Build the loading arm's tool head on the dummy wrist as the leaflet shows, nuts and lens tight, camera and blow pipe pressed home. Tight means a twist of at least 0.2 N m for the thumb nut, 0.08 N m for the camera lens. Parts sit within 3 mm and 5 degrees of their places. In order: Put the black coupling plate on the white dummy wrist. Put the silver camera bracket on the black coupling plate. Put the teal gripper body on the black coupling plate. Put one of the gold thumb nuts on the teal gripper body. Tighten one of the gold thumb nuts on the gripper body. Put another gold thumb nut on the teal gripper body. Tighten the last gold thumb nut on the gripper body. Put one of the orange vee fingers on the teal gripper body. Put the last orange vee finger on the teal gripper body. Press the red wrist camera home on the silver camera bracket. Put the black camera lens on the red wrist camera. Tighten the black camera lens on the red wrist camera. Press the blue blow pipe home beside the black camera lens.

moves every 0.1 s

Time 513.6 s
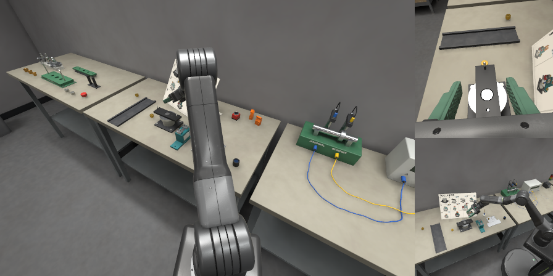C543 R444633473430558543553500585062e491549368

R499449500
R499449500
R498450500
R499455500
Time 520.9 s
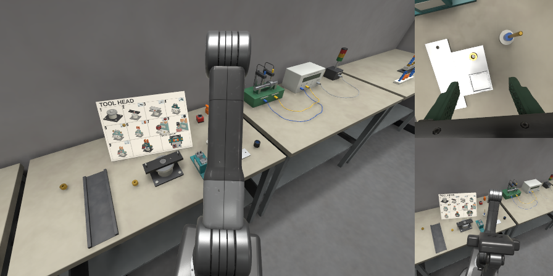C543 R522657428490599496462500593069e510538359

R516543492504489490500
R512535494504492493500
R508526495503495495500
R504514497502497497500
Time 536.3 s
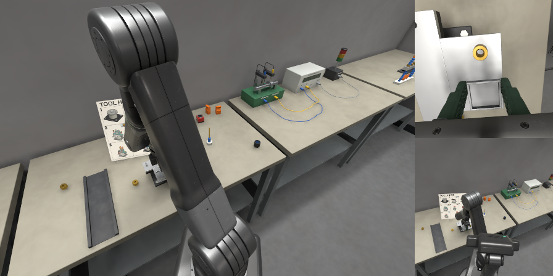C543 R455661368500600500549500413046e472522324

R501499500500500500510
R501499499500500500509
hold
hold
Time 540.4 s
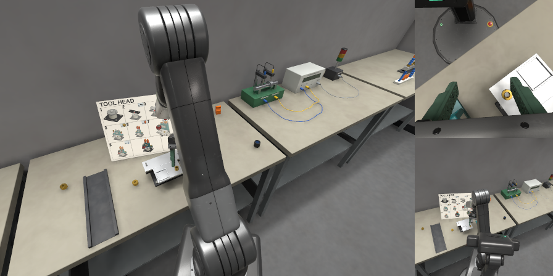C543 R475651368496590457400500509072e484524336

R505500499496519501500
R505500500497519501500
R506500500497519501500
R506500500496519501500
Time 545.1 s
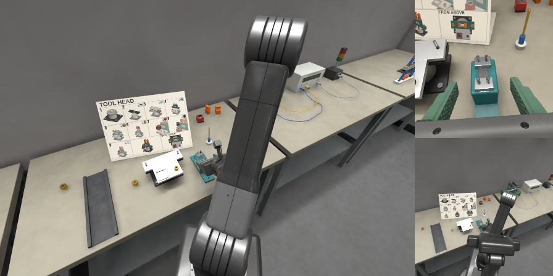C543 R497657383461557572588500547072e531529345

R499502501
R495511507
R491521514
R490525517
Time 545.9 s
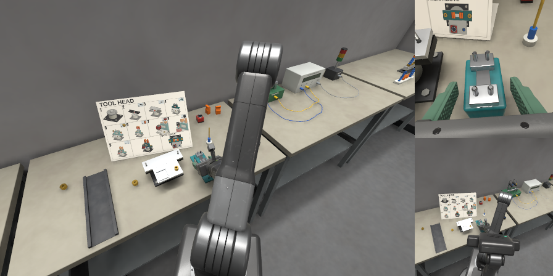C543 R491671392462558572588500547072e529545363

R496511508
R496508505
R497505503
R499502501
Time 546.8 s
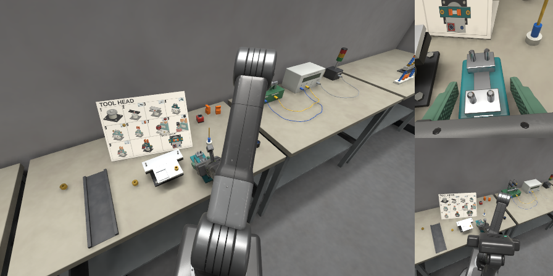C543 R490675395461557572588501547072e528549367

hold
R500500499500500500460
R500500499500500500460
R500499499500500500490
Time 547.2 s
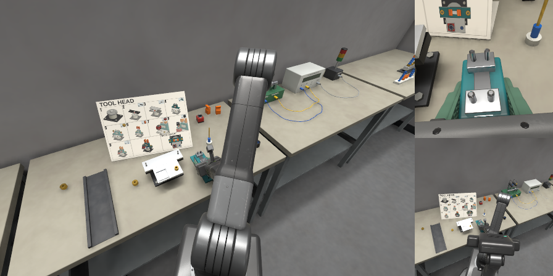C543 R490675395461557573588500547050e529550367

R500496499500500500490
R500491499500500500490
R499482499
R500476498
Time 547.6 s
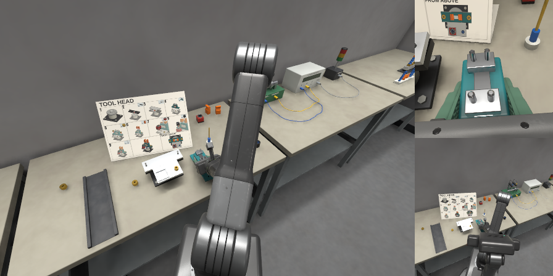C543 R490670395461557572588500547050e527546364

R500480497
hold
hold
R501498500
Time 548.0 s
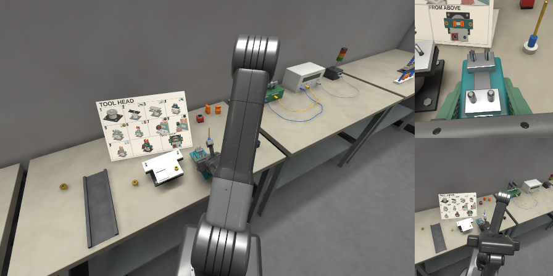C543 R490667395461557572588500547050e526541360

hold
R500495499
R498484498500493500500
R497471497500486500500
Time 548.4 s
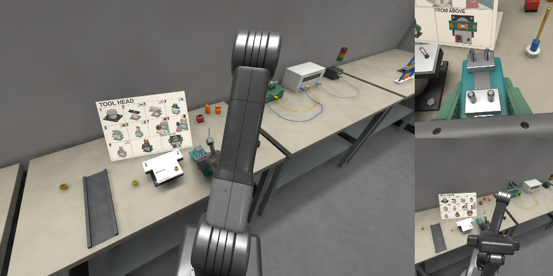C543 R489663394456557569585501553050e525538356

R498465496501483500500
R498466497501482500500
R497466498501481500500
R497466497501480500500
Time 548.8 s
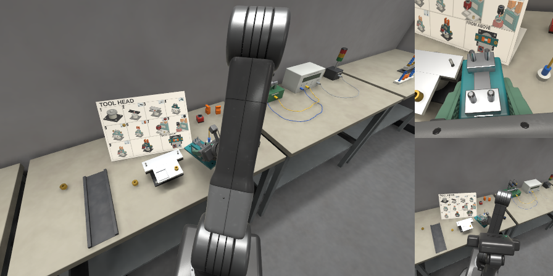C543 R488650393439557555567500574050e521525341

R495466496500480500500
R492467495500481500500
R486469495501481500500
R481472495501481500500
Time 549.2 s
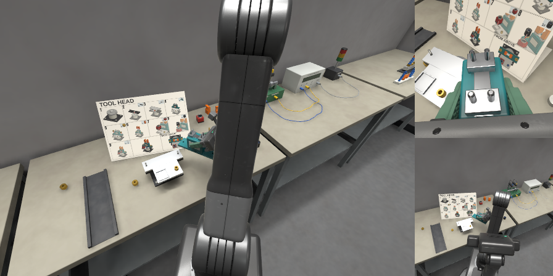C543 R484637392426557535543500590050e516519331

R476478495501480500500
R472484494501480500500
R469490494500481500500
R468494494500481500500
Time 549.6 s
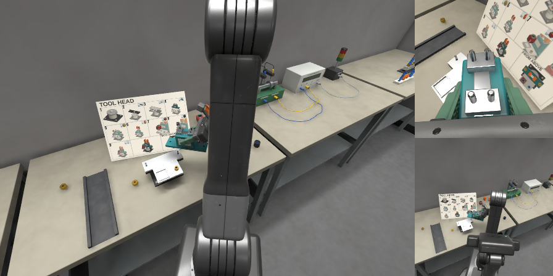C543 R471632389419558513516500599050e510519330

R468497494500480501500
R469498494501480501500
R470500493501481501500
R470502493500481500500
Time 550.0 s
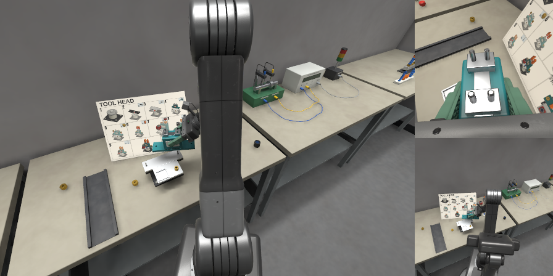C543 R458633387419557489486500599050e504522337

R472506494500481500500
R474510494500481501500
R478516494500481501500
R483519495500482500500
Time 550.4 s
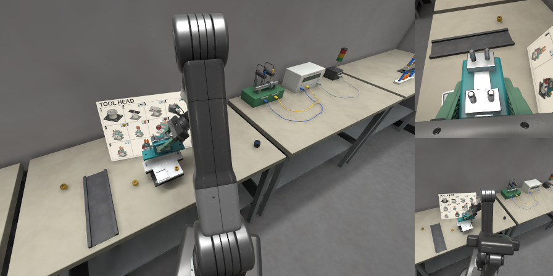C543 R447639385426557466458500591050e495529346

R490518497500488500500
R497515498501495501500
R501508498
R502501498500500500500
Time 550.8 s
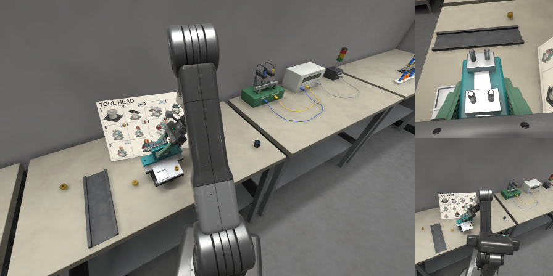C543 R445645384428557461451499587050e491534353

hold
hold
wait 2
R502497500
R503497499
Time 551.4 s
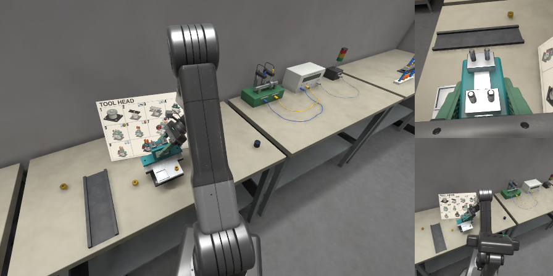C543 R445645384429558460451500587050e491534353

hold
hold
hold
R501499499499500501500
R500501499
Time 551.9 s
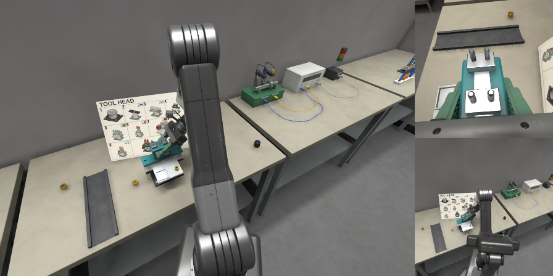C543 R446645384428557460451500587050e491534353

R500501500
R501500499
hold
R502500499500500501500
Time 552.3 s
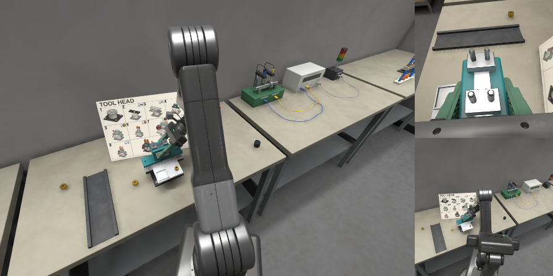C543 R445647384428557460451500587050e491535354

R501500499
R501501499
hold
hold
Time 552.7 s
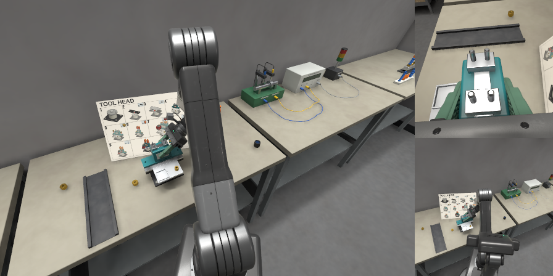C543 R445648384428557460451500587050e491536355

hold
R501499499
R501501499
R501502499
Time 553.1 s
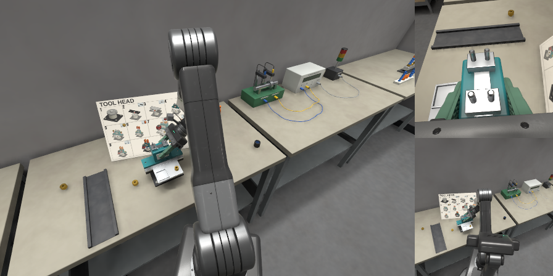C543 R445649384428557460451500587050e491536355

R501501500
R501500500
R501500500
R501499499
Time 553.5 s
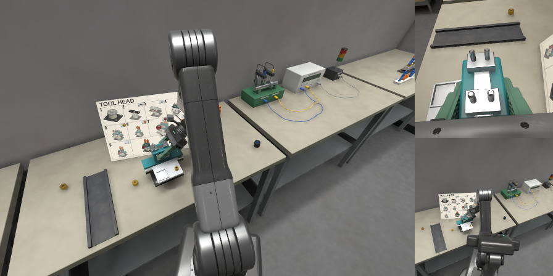C543 R445650384428557460451500587050e490537356

R501498498
R502498498
R503498498
R503498499
R502498500
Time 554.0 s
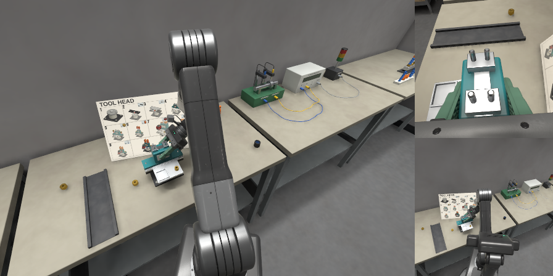C543 R446650384428556460451500587050e491537356

R501498501
R500497501
R500497499
R500497498
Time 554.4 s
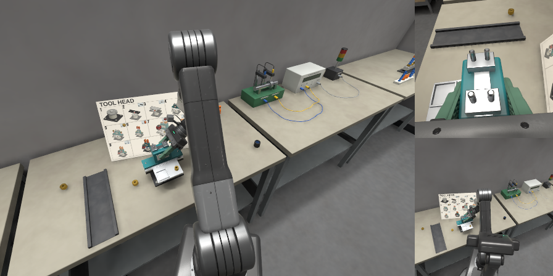C543 R445650384428557460451500587050e490537356

R502498497
R503498498
R503498499
R503498500
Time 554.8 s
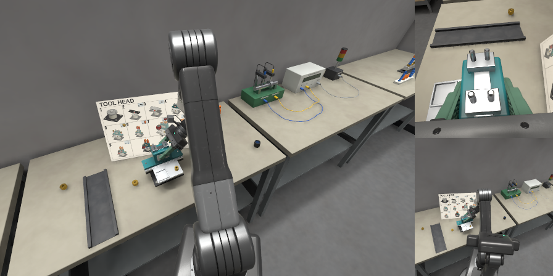C543 R445650384428557460451500587050e491537356

R502498500
R501498500
R501499499
R501500499
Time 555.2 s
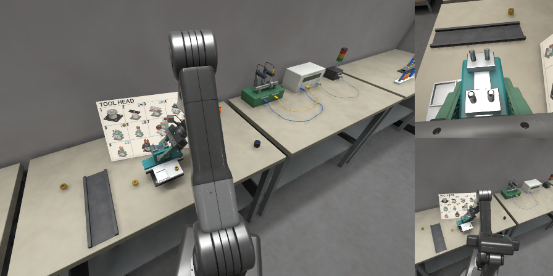C543 R445651384428557460451500587050e490538357

hold
hold
hold
R501499499
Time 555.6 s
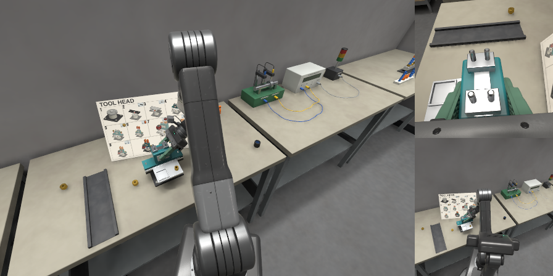C543 R445651384428557460451500587050e490538357

R501500499
R501501499
R502500499
hold
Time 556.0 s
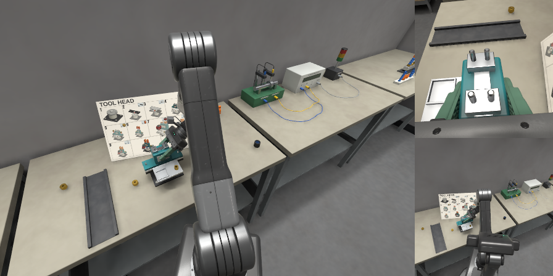C543 R445652384428557460451500587050e490539358

hold
R501501499500500500510
R501501499500500500508
hold
hold
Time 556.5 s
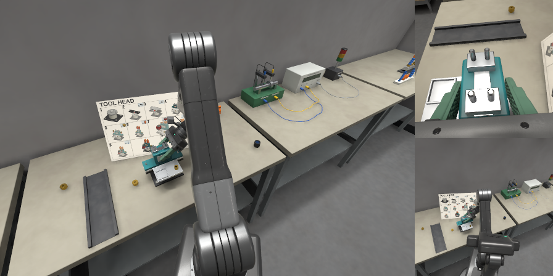C543 R445652384428557460451500587060e490539358

hold
hold
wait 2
R506491501
R515478506
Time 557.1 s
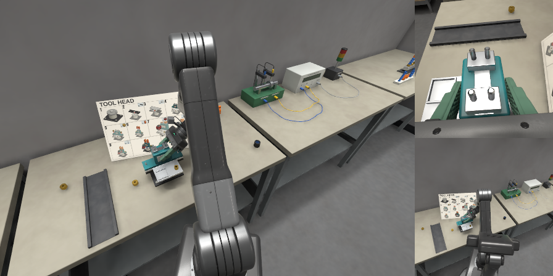C543 R446651384428557460451500587058e491538357

R522467510501497499500
R525462511502493498500
R519463507503488496500
R507466502504485495500
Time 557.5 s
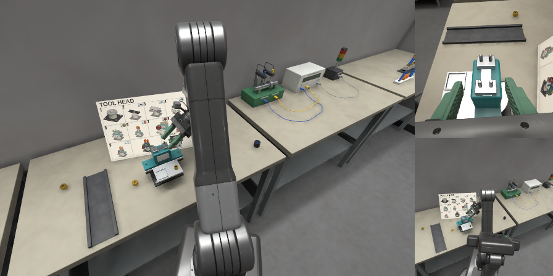C543 R455637389434560455443499582058e495532351

R490474495504483494490
R474485490505482494500
R464494488505482495500
R462498488506482495500
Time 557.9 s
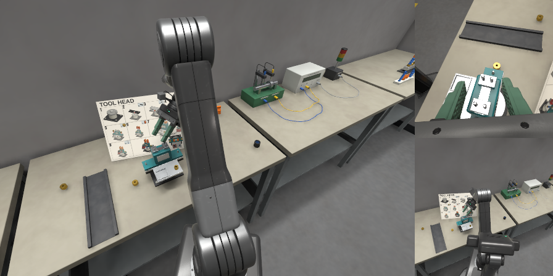C543 R446629386453568445424500565048e486530346

R463500488506483496500
R463500488506483496500
R462501489507483497500
R462501489507483497500
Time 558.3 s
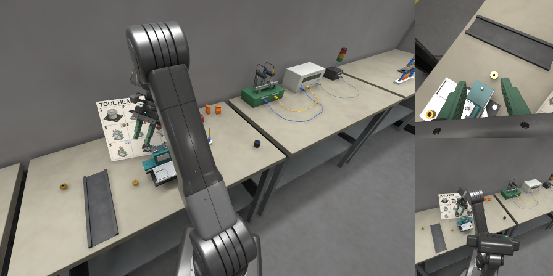C543 R430630382472576442410500543048e474532343

R463500489507483498500
R463500489508482498500
R463500489508482498500
R462500490508483499500
